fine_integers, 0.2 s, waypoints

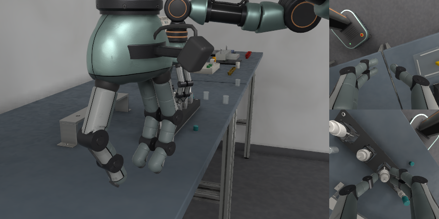R 389 -294 930, 1 0 -100, -56 83 -1, 25, tips 0 -21 146, 12 21 147, -12 21 147. L 421 333 1013, 0 0 -100, 60 80 0, 26, tips 0 22 146, 12 -21 146, -12 -21 147. Base. Camera 374 656 1164, 5 -96 -28, -100 -5 0
38934,-29424,93006,-9267,29976,-67,2510,0,-2141,14550,1151,2092,14689,-1152,2067,14662,42109,33329,101261,9949,29789,-27,2579,0,2184,14553,1152,-2134,14609,-1151,-2076,14686,0,0,0

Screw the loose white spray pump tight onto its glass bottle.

38924,-29438,93050,-9405,29940,-58,2481,0,-2070,14549,1152,2110,14691,-1151,2078,14657,42120,33327,101256,9951,29793,-29,2606,0,2236,14544,1151,-2143,14604,-1151,-2139,14693,1,-9,2
